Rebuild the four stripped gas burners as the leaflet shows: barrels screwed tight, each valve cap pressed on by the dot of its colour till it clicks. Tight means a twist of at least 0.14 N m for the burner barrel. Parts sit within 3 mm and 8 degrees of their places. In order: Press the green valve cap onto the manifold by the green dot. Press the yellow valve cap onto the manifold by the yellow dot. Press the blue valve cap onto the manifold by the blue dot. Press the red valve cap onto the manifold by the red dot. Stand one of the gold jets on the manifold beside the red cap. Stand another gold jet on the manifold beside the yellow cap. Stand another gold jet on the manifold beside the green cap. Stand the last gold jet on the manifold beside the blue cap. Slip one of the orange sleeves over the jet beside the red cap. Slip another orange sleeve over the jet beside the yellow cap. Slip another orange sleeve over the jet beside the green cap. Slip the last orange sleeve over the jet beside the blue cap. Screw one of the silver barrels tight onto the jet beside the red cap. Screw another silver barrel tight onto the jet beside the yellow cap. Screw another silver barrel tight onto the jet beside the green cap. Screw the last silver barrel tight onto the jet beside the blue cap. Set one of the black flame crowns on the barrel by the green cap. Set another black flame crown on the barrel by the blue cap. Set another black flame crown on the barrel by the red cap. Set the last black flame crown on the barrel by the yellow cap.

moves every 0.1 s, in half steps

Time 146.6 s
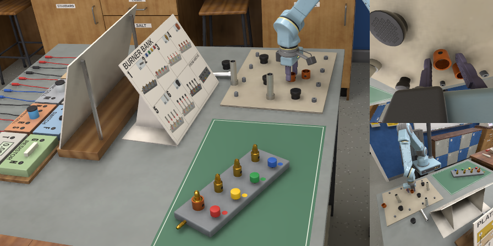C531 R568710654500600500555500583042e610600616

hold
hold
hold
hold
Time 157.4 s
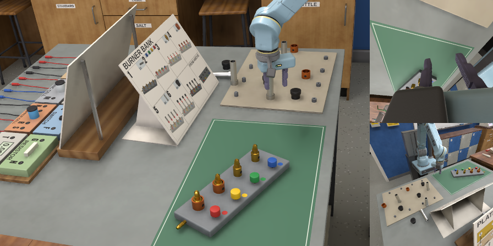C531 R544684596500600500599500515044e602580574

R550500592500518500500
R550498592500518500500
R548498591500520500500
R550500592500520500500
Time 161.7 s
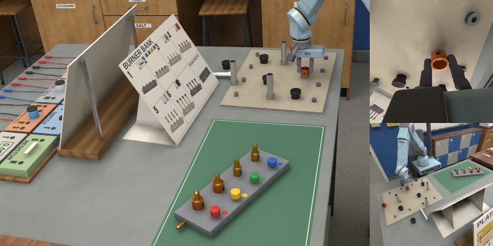C531 R580706662500600500594500467030e608597612

R499438502
R499426502
R497420498500498500500
R485428472498492499500
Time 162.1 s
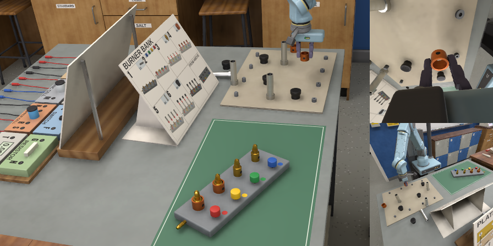C531 R579691662500600500595501468030e612590605

R472446443498486499500e512466452
R459470419500482500500e505470452
R454490410500480500500
R452500409500478500500
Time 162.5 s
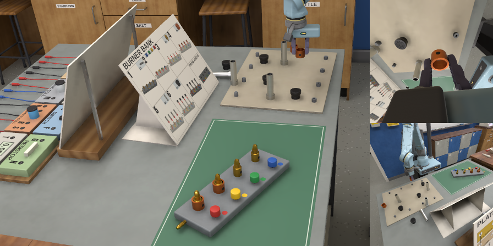C531 R572683646500600500598500480030e612584595

R452502406500478500500
R453500405500478500500
R452500406500476500500
R456500410500478500500
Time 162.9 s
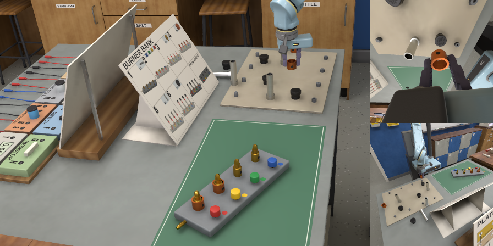C531 R561683626500600500600500497030e610581585

R458500408500478500500
R456500407500478500500
R456500407498478499500
R456500407498478499500
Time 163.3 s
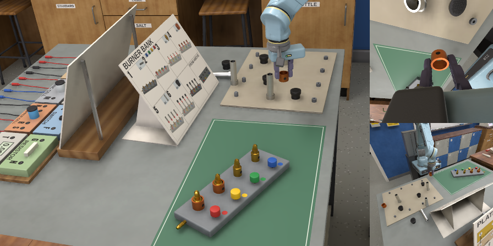C531 R551683605500600500599500514030e607579577

R454498406500478500500
R454498406500478500500e483502476
R455500409500478500500
R452502409499478502500
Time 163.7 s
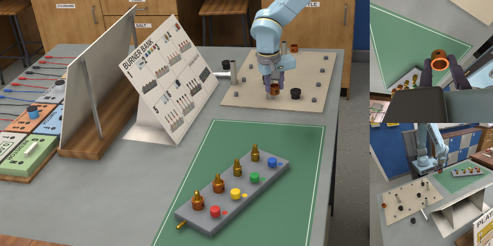C531 R541683585500600501595499530030e602580571

R449500407499478502500
R452498406500478500500
R454498403500478500500
R456500404500478500500
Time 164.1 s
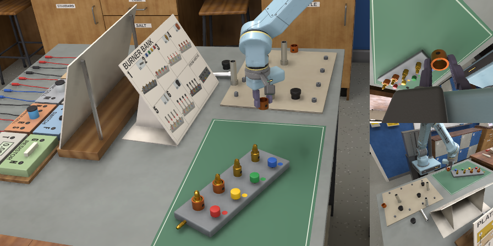C531 R531683564500600500589500546030e595582564

R454500406500478500500
R454500406500478500500
R454500406499478502500
R456500407499478502500
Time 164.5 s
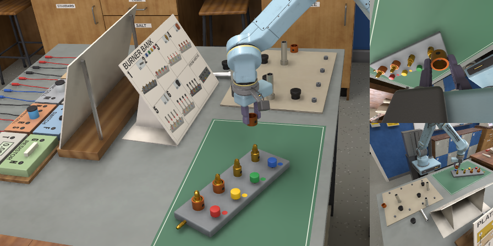C531 R522683545500600501581499558030e587587557

R455502409500478500500
R456506410500478500500e455534470
R461514418500480500500
R472532443499486502500
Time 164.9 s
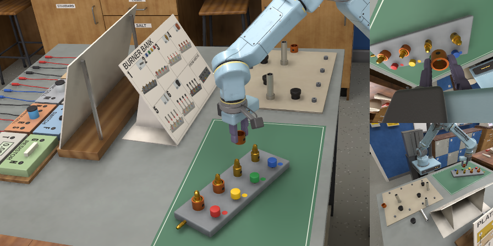C531 R512684524500600501569499572030e578594549

R483550468
R493552490
R498546499500500500500
R502534501
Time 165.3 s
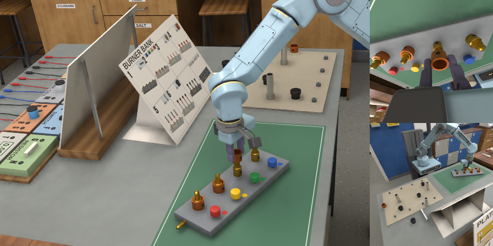C531 R509695519500600500567500574030e572599547

R502526501
R500514500
hold
hold
R500502500
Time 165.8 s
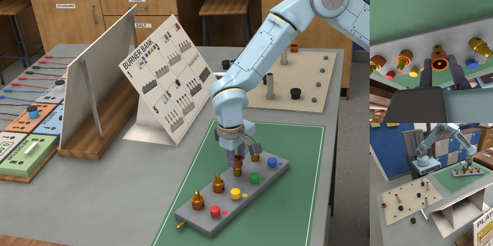C531 R509699520500600500567500574030e571601547

R500504497
R500504497
R498504499
R499504502
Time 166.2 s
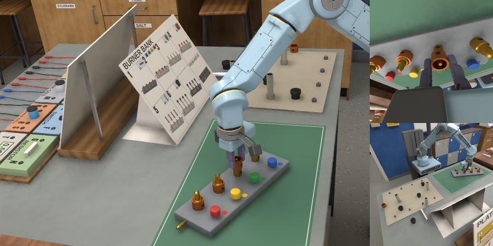C531 R509699519500600500567500574030e570601546

R500506500
R500506500
R500506500
hold
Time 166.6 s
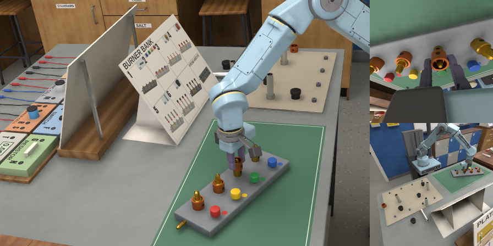C531 R509701519500600500567500574030e570602546

hold
hold
R500504500
R500510500
R500514500
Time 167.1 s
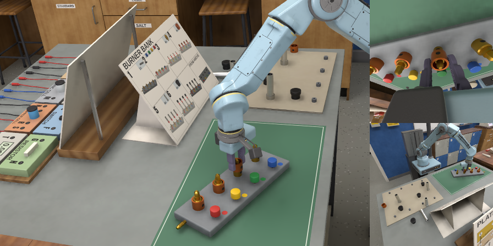C531 R509701519500600500567500574030e569602546

R500516500
R500516500
R500514500
R500510500
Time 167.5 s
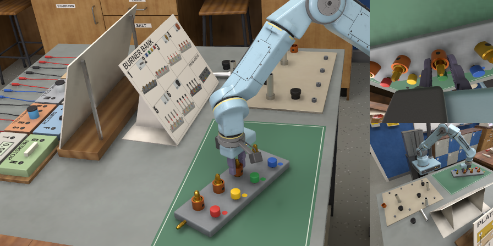C531 R509705519500600500567500574030e568604546

R500508500
hold
hold
R500500500
hold
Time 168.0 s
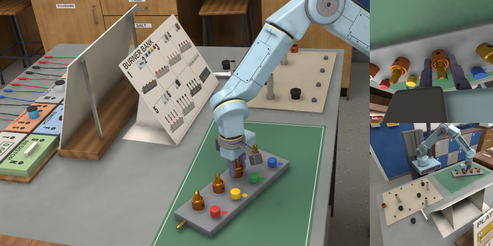C531 R509706519500600500567500574030e568604546

R500500500500500500514
hold
hold
hold
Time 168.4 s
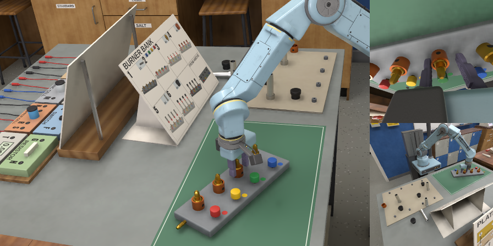C531 R509706519500600500567500574044e568604546

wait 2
R498498499
R497496498
R497482498
R500466500
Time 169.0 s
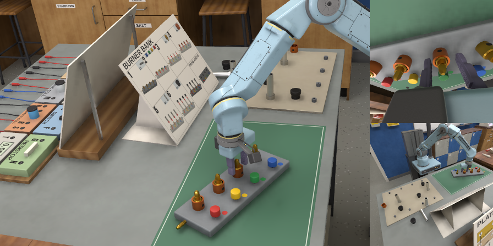C531 R509703519500600500567500574044e568604546

R502450501
R500442503
R505430513500498500500
R512428528500494500500
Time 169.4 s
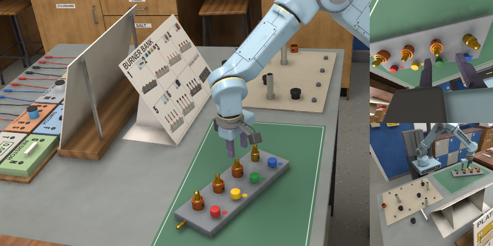C531 R509692520500600500567500574044e574598547

R523446554500486500500
R533470578498476499500
R536490590500474497500e534474559
R535500592500474500500e531480557
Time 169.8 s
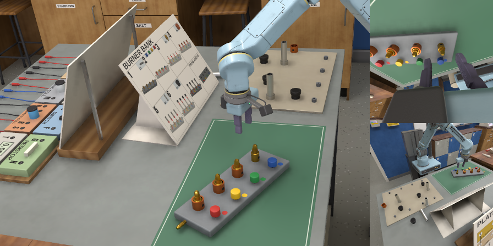C531 R516683536500600500555500584044e582590557

R535502592500474500500e533480553
R537498596500474500500e535482550
R537498596500476500500e537484548
R535500592500476500500e535488544
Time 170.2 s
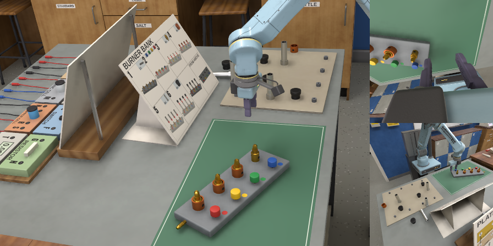C531 R525683559500600499536501593044e590586568

R535502592501476498500e533490543
R538502594501474498500e532492545
R537502593500476500500
R537502593500476500500
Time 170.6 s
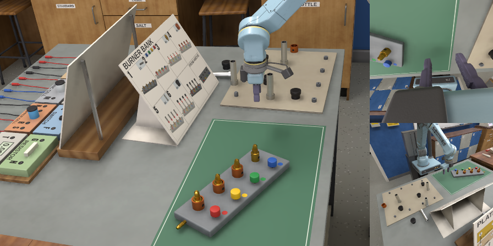C531 R533684579500600500517500599044e597584578

R537500593500476500500
R537498593502476501500
R538498591502476501500
R540500592500474500500
